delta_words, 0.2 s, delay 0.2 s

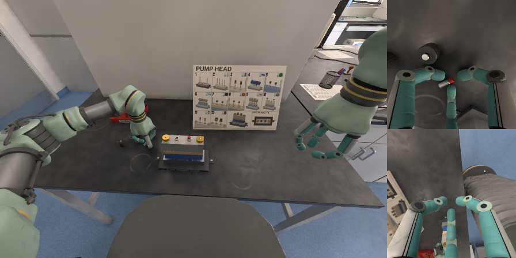R 305 293 223, 0 100 0, -68 0 -73, 21, tips 0 -18 147, 16 10 146, -16 9 147. L -216 513 420, 0 100 0, 48 0 88, 27, tips 0 21 133, 19 -11 132, -19 -11 133. Base. Head 3 45. Camera 1332, 0 71 70, 100 0 0

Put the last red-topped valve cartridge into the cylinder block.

R right 0 open 1i500500500m500500500 L right 1 down 1 near 1 close 14t500493500i493503500m507505500 B500500500
